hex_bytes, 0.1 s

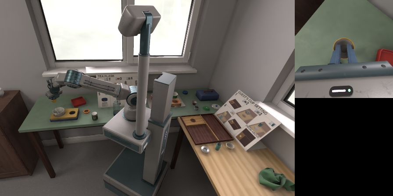R -743 810 1101, -42 86 29, 56 -1 83, 16. Base. Camera 917, 4 56 83, 100 -7 0

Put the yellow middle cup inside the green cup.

7717C473F860804760CEE800800800
